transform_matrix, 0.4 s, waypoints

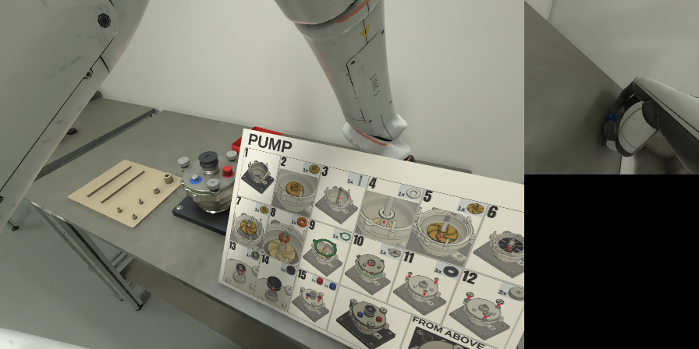R 486 -463 859, -15 0 -99, -30 -95 5, 6, tips 24 46 154, 25 84 157, 9 62 96, -14 58 86, -30 57 77. Camera 136 -216 1321, 76 17 -63, 18 -98 -5
matrix: 0.942 -0.302 -0.148 0.486 -0.306 -0.952 -0.005 -0.463 -0.140 0.050 -0.989 0.859; gripper: 0.006; thumb: 0.024 0.046 0.154; index: 0.025 0.084 0.157; middle: 0.009 0.062 0.096; ring: -0.014 0.058 0.086; little: -0.030 0.057 0.077

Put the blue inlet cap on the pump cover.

matrix: 0.942 -0.302 -0.148 0.485 -0.306 -0.952 -0.005 -0.463 -0.140 0.050 -0.989 0.861; gripper: 0.000; thumb: 0.024 0.048 0.154; index: 0.026 0.081 0.156; middle: 0.009 0.062 0.094; ring: -0.014 0.060 0.084; little: -0.030 0.058 0.076
